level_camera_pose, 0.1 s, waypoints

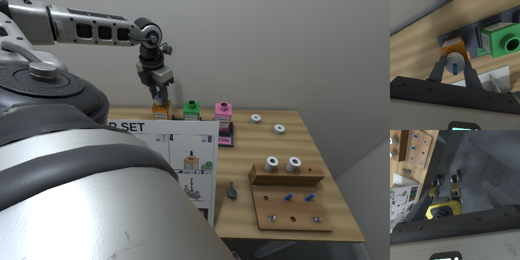R 291 131 -64, 0 100 0, 62 0 -78, 110. L -121 386 484, 1 100 0, 79 0 -62, 38. Base. Head 52 49. Camera 535, 0 75 66, 100 0 0
R573533234500600500562500422110 L470596371501600500579500438038 B500500500 E500500

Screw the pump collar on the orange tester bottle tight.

L470596371500600500578500438030 B499500500 E495498
